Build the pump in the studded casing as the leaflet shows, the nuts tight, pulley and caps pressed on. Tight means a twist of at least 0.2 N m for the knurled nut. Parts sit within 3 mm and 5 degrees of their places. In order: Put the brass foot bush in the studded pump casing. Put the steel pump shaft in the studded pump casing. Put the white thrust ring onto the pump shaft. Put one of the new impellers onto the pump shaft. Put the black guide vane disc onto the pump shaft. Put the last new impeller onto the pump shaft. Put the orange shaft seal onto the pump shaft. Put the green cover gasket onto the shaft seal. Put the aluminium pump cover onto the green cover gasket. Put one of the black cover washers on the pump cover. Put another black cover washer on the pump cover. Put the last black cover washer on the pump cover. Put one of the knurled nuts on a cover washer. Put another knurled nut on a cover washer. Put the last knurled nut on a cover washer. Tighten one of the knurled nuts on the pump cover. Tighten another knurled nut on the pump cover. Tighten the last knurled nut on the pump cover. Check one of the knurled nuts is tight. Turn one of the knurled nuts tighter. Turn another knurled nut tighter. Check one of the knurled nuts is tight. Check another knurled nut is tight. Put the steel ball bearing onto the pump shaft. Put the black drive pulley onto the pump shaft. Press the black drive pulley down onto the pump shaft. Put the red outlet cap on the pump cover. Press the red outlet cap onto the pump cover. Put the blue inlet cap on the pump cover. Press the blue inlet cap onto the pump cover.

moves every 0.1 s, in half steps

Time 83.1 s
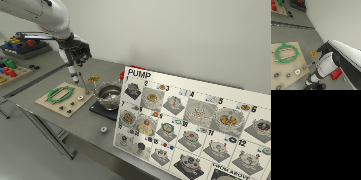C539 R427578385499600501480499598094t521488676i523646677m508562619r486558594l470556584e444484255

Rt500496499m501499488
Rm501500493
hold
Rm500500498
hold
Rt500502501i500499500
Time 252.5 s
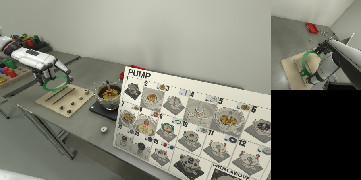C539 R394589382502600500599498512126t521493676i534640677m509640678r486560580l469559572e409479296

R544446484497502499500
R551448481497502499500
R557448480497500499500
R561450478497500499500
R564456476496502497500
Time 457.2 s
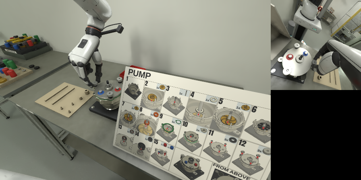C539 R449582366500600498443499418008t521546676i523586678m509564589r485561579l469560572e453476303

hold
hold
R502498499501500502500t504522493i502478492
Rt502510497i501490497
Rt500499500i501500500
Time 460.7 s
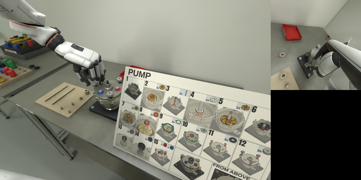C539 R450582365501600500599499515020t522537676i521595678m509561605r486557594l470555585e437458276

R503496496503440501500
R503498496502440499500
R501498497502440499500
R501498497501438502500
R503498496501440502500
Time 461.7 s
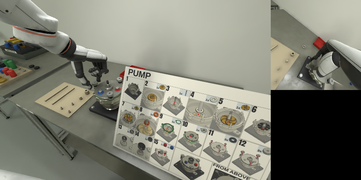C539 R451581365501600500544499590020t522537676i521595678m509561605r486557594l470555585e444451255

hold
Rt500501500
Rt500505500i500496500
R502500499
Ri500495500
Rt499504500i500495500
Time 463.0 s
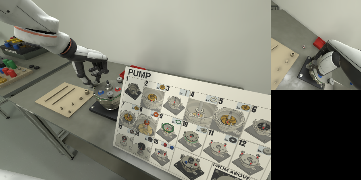C539 R451582366501600501544499590008t522546676i522588678m509561601r486557590l471556581e444451255

R501498497501520502500i504477492m500500495r500500496l501501496
R501498497500536500500r500501496
R501498497499550498500m500500496r500501496l500500497
R501498497499556498500t504522493m500500496r500501496l500500497
R499498498500558500500
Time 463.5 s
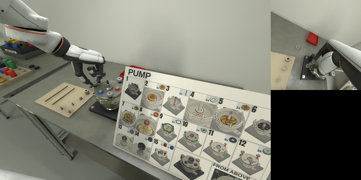C539 R451582365501600501574499567007t519546676i522587678m509561595r486558584l471557576e442452260

R499498498500558500500m500500496r500501496l500501497
R499498498497558499500
R499498498497558499500t506522493m500501497
R501498497498556501500m500502498r499502498l499501499
R499498498498556501500
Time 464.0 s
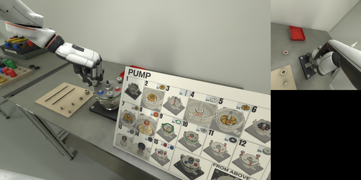C539 R450582365501600501598499517007t519546676i523587678m509562590r486559580l470558573e437456273

R499498498498558501500
R499498498498558501500
R500498500498558501500
R502498499498558501500
R502498499498558501500t507522493m500501500r500501500l501501500
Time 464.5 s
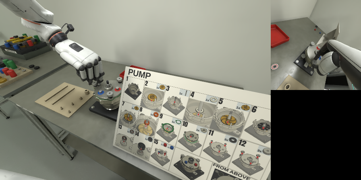C539 R450582365502600500593499463008t519546676i523587678m509563589r485560579l469559572e435463287

R502498499498558501500
R502498499499556503500
R502498499501556502500
R501498497501558502500
R502498499501558502500t507522493
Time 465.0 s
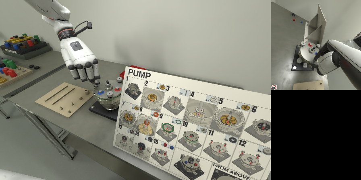C539 R450582365501600499559499419006t521548675i523585677m509564589r485561579l469560572e438471298

R502498499499558503500
R502498499499558503500
R502498499501558502500
R501498497501556502500
R503498496501558502500
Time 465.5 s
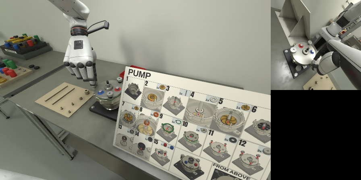C539 R449582365501600499507499400006t520548676i523585677m509564589r485561579l470560572e444476304

R502498499501558502500
R501498497501558502500
R501498497501558502500
R503498496501558502500
R503498496501550502500t510522493
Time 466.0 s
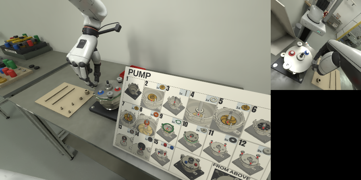C539 R449582366501600498454499411006t519548676i523585677m509564589r485561579l470560572e451476304

R501498497502538504500
R501498497504522503500
R501498497503508501500
hold
Rt511523492i502480493
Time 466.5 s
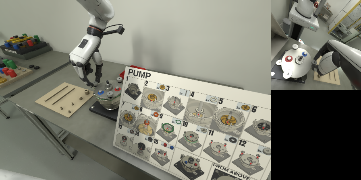C539 R449582366500600499438499421006t520547676i523585677m509564589r485561579l470560572e453475302

hold
hold
Rt510521493i503482494
Rt504509498i501492498
Rt500499500i500501500
hold
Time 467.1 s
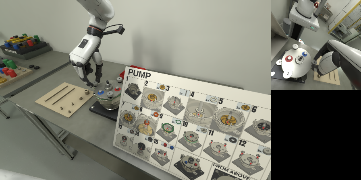C539 R449582366500600499439499421007t519547676i522586677m509564589r485561579l470560572e453475302

Rt500498500i499502500
Rt501498500i500501500
Rt501497500i500503500
Rt502494500i500507500m500497505r500497504l501497503
Rm500497510r500498504l501496505
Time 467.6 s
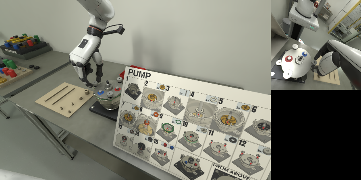C539 R449582366500600499438499421014t520542676i522591677m509563590r485561580l470559573e453475302

Rm500499512r500497510l500499506
Rm500500509r500500506l500499504
R501498497500490500500m499501506r500499508l500499507
R501498497500478500500t500499501r500499505
R502500499500462500500m500500502
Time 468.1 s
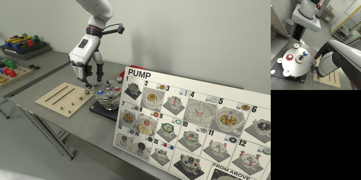C539 R449581366499600499445499417019t521538676i522595678m509562604r485558592l470555583e452475302

R501500497500446500500m500500502l500500502
R499500498499440498500r500500501
R499500498499438498500
R501500497499438498500
R501498497499438498500
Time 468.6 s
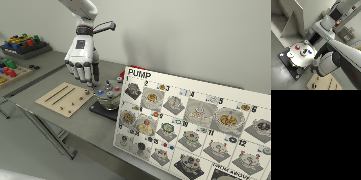C539 R450582366499600499497499400020t521538677i522596678m509561605r485557594l470555585e446476304

R499498498499438498500
R499500498499436498500
R501500497499436498500
R501498497501438497500
R499496498501438497500
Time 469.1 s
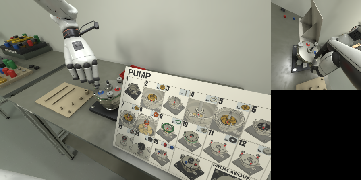C539 R450582365500600499554499416020t521538677i522596678m509561605r485557594l470555585e438472299

R499496498501438497500
R501498497501438497500
R501498497500440500500
R501498497500438500500
R502496499502438499500
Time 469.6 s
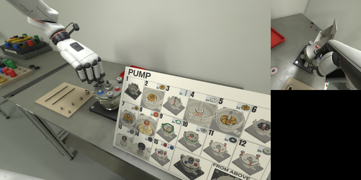C539 R450582365500600499592499462020t521538677i522596678m509561605r485557594l470555585e435464288

R500496496502438499500
R502498495502438499500
R501498497502440499500
R501498497502440499500
R501496497502438499500
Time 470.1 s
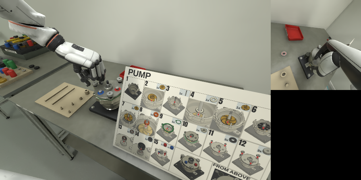C539 R450582366501600500598499520020t521538677i522596678m509561605r485557594l470555585e437457273

R503496496503440501500
R501498497503440501500
R501498497501438502500
R503498496501438502500
R503496496503440501500
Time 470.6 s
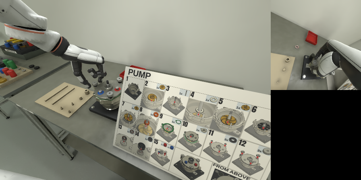C539 R450582366501600500569499572020t521538677i522596678m509561605r485557594l470555585e442452260

R503496496503450501500
R501496497503462501500
R501498497503478501500
R502498499501492502500
R502498499
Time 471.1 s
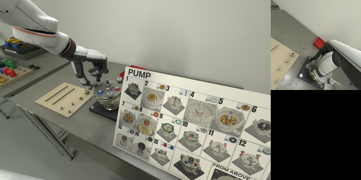C539 R450582366501600501544499590020t521538677i522595678m509561605r485557594l470555585e444451255

Rt500502500i499501501
Rt500506500i499497501
hold
Rt500506500i500493500
Rt500505499i500492499
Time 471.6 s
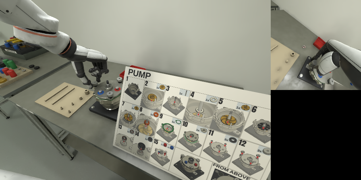C539 R450582366501600501544499590012t521544677i521593679m509561605r485557594l470555585e444451254

Rt500505500i501492500
Rt500500499i500496500
Rt501507498i501492498m500500499r500500499l500500499
Rt502517495i503483494m500500496r500500496l500500496
Rt503526492i505475491m500499495l501500496
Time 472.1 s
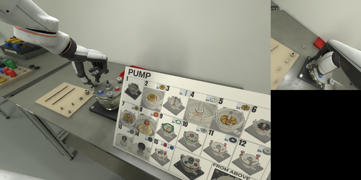C539 R451582366501600501544499590006t521547676i522586678m509562603r486557591l470555582e444451254

Ri504477491m500500495r500500496l501501496
R501498497500508500500t502524492i504476491m500500495r500500496l501501496
R501500497500522500500m500500495r500501496
R501500497500538500500m500500496r500501496l500501497
R501498497500550500500t504524492m500500496r500501496l500501497
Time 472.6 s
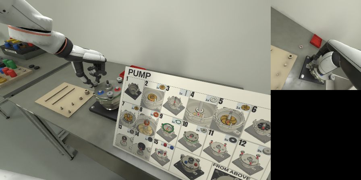C539 R450582366500600501562499578005t518548676i524586678m509561596r486558586l471557577e443451256

R501498497500556500500m500500496r500501496l500501497
R502498499499558498500t508524492m500500496r500501496l500501497
R504498498497558499500t510524492m500501496r500501497
R503498496497558499500t512524492r500501497l499501498
R502500495497558499500
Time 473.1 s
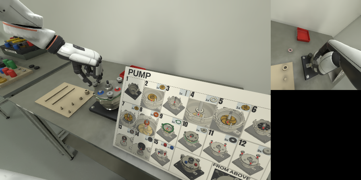C539 R450581366501600501594499534005t519548676i524585678m509563590r486559580l469559573e439454268

R505500493497558499500m500502499r500502498l499501499
R504500491498560501500
R504500491498560501500
R502500495498560501500t509525492i501477492
R502500495497558499500t510525492i501478492
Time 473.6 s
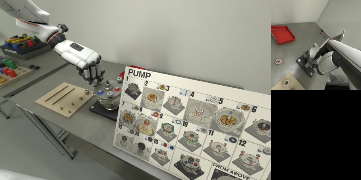C539 R450581366502600501598499479007t523547676i523586678m509564589r486561579l469559572e436460281

R500502491496558502500t506525492i502477492l501500500
R499500489496558502500
R499500489496560502500
R497502490498560501500
R497502490499560503500
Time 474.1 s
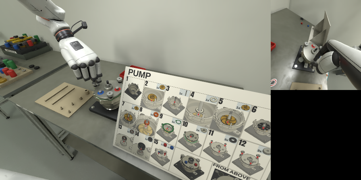C539 R450581366503600500572498430000t530552675i522583677m509564589r486561579l469559572e436468294

R496504493499558503500t496520493i504478492
R498510496497558504500
R500516500498558505500i503484494
R500516500498556505500t496516494i502484493
R497516499500556504500
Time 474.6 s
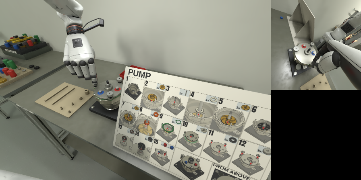C539 R450579365502600499524498403000t523556674i524577676m509564589r486561579l469559572e441474302

R495516498500558504500
R492516497500558504500
R493516499503560505500
R491516500503558505500
R492516502503558505500
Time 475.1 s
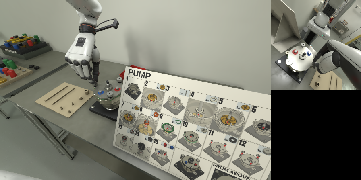C539 R451579365502600498470499405000t518556674i524577675m509564589r486561579l469559572e448476304

R490516503503558505500
R491516505503552505500
R492516506503538505500
R490516507505524504500
hold
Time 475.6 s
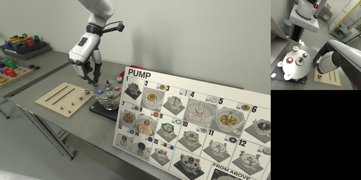C539 R450580365501600498438499421000t518556674i524575675m509564589r486561579l469559572e453474301

hold
hold
Rt504516494i503484494
R499514503
R501502497500500500500
